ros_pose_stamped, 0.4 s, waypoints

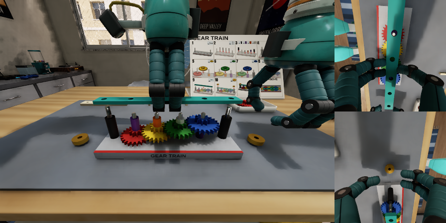R 376 -189 70, 0 0 -100, -100 0 0, 39, tips 0 -29 129, 12 28 130, -12 28 130. L 375 1 93, 0 0 -100, 100 0 0, 18, tips 0 20 129, 12 -14 131, -12 -14 130. Base. Head 0 26. Camera 191 0 171, 90 0 -44, 0 -100 0
right_pose: {position: {x: 0.3758, y: -0.1894, z: 0.0695}, orientation: {x: -0.708, y: 0.707, z: 0.000, w: 0.001}}
right_gripper: {position: 0.0394}
right_thumb: {thumb_x: 0.0000, thumb_y: -0.0288, thumb_z: 0.1294}
right_index: {index_x: 0.0115, index_y: 0.0278, index_z: 0.1304}
right_middle: {middle_x: -0.0115, middle_y: 0.0277, middle_z: 0.1303}
left_pose: {position: {x: 0.3753, y: 0.0010, z: 0.0928}, orientation: {x: -0.706, y: -0.709, z: 0.000, w: 0.001}}
left_gripper: {position: 0.0176}
left_thumb: {thumb_x: 0.0000, thumb_y: 0.0202, thumb_z: 0.1293}
left_index: {index_x: 0.0115, index_y: -0.0143, index_z: 0.1307}
left_middle: {middle_x: -0.0115, middle_y: -0.0145, middle_z: 0.1305}
base: {forward: 0.0000, left: 0.0000, turn_left: 0.000}
head: {pan: 0.001, tilt: 0.451}

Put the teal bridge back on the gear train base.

right_pose: {position: {x: 0.3759, y: -0.1892, z: 0.0697}, orientation: {x: -0.708, y: 0.707, z: 0.000, w: 0.001}}
right_gripper: {position: 0.0396}
right_thumb: {thumb_x: 0.0000, thumb_y: -0.0289, thumb_z: 0.1294}
right_index: {index_x: 0.0115, index_y: 0.0281, index_z: 0.1305}
right_middle: {middle_x: -0.0115, middle_y: 0.0280, middle_z: 0.1304}
left_pose: {position: {x: 0.3765, y: 0.0000, z: 0.0874}, orientation: {x: -0.706, y: -0.708, z: 0.000, w: 0.002}}
left_gripper: {position: 0.0026}
left_thumb: {thumb_x: 0.0000, thumb_y: 0.0149, thumb_z: 0.1272}
left_index: {index_x: 0.0115, index_y: -0.0096, index_z: 0.1287}
left_middle: {middle_x: -0.0115, middle_y: -0.0099, middle_z: 0.1285}
head: {pan: 0.003, tilt: 0.450}
